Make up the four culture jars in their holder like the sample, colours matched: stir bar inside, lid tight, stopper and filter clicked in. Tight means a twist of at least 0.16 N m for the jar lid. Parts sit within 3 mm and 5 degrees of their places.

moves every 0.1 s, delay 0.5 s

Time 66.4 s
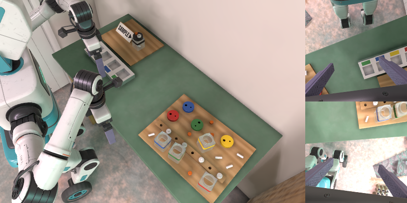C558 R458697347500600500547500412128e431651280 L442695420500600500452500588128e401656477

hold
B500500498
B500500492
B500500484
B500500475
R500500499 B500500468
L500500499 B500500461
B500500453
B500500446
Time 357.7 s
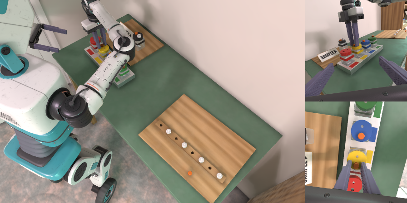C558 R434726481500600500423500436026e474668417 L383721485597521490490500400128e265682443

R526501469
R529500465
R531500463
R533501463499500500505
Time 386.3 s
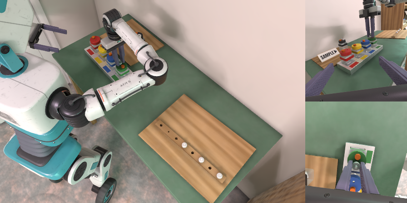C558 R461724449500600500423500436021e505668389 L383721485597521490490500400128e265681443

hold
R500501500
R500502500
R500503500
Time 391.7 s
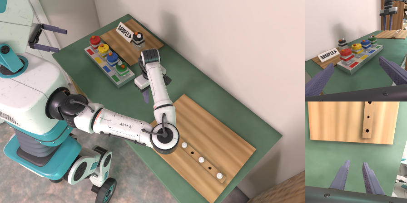C558 R501727395500600500423500436036e512671323 L383721485597521490490500400128e265681443

R529507459500500500504
R530508460
R530508460
R526508465499500499500
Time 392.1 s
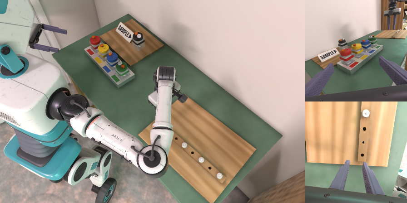C558 R515729377500600500423500436036e503671305 L383721485597521490490500400128e265682443

R521509471499500499497e491502491
R514513480
R508517489
R504517495
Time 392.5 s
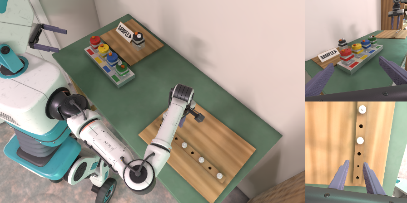C558 R528732359499600501423500436040e493670294 L383721485597521490490500400128e265682443

R502513499
R500508501
R500506501
R500505501
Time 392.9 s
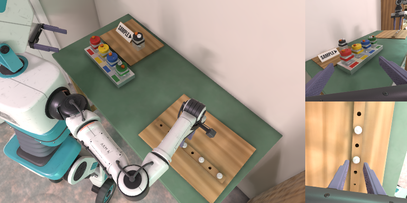C558 R536737348499600500424500436040e489670290 L383721485597521490490500400128e265681443

R500505500
R500505500
R500505500
R500503500
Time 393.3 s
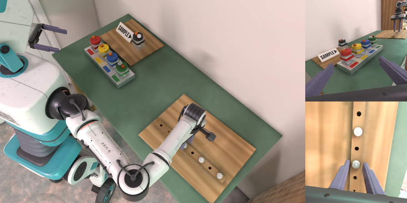C558 R537742347500600500424500436037e489670290 L383721485597521490490500400128e265681443

hold
hold
R500501500
R500501501500500500492
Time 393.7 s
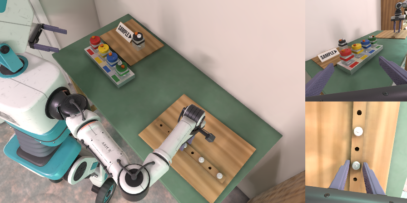C558 R537745347500600500423500436037e489670290 L383721485597521490490500400128e265681443

hold
hold
hold
R500500500500500500492
hold
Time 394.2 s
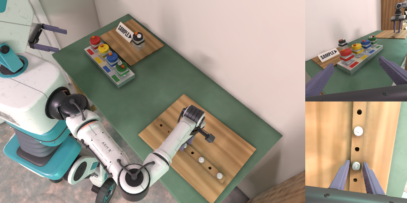C558 R537745348500600500423500436037e489670290 L383721485597521490490500400128e265681443

R500500500500500500492
hold
R500500500500500500492
hold
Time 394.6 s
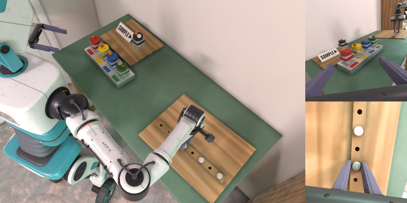C558 R537745348500600500423500436022e489670290 L383721485597521490490500400128e265681443

hold
R500493500
R500486501
R498479504e500503500
R495476507
R490481514
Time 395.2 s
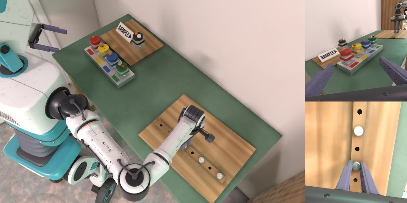C558 R537745348500600500423500436021e489670290 L383721485597521490490500400128e265681443

R484489522
R479492531
R476491538
R474490541
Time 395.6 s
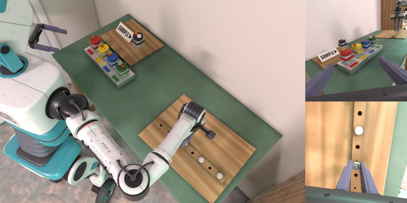C558 R536738349500600500423500436021e489670290 L383721485597521490490500400128e265681443

R474490541e521504523
R472491540
R470492539
R469491538
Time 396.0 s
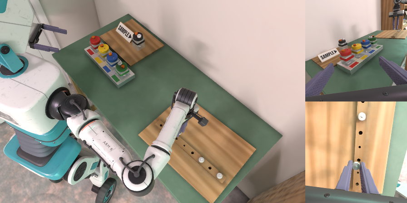C558 R529733360500600500423500436021e492670293 L383721485597521490490500400128e265681443

R471491538
R472492538
R472492539
R471492541
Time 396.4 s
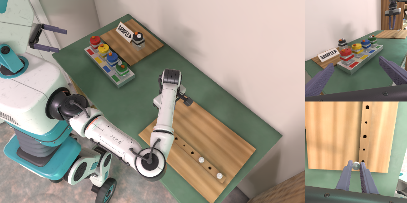C558 R517729377500600500423500436021e501671303 L383721485597521490490500400128e265682443

R470492541e512496549
R471492541
R472491540
R472491540
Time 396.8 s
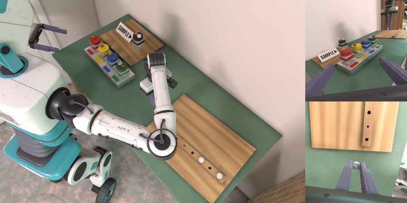C558 R504725394500600499423500436021e510671318 L383721485597521490490500400128e265682443

R471492541e498494550
R470495541e494493550
R469496540e490494549
R469498539
